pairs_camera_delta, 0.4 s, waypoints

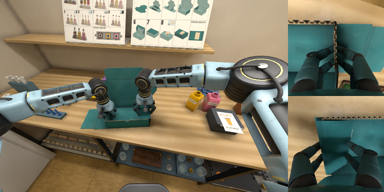R 1 79 556, -1 67 74, -100 3 -4, 54, tips 18 -37 131, 19 32 131, -19 32 131, -19 -37 131. L -204 122 576, 0 73 69, -100 4 -4, 0, tips 19 5 129, 19 -7 129, -19 -3 130, -19 8 130. Base. Head 0 43. Camera 498, 0 -73 -68

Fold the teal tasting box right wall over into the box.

R: position x=+7 y=+3 z=+14 rotation rx=+17.1 ry=-0.1 rz=+0.3 grip=-1 thumb thumb_x=+0 thumb_y=+0 thumb_z=+0 index index_x=+0 index_y=+0 index_z=+0 middle middle_x=+0 middle_y=-8 middle_z=+0 ring ring_x=+0 ring_y=+0 ring_z=-1 | L: position x=+0 y=+11 z=+11 rotation rx=-0.2 ry=+0.0 rz=-0.1 thumb thumb_x=+0 thumb_y=-29 thumb_z=-21 index index_x=+0 index_y=+40 index_z=-36 middle middle_x=+0 middle_y=+39 middle_z=-36 ring ring_x=+0 ring_y=-41 ring_z=-35 | base forward=+0 left=+0 turn_left=+0.0
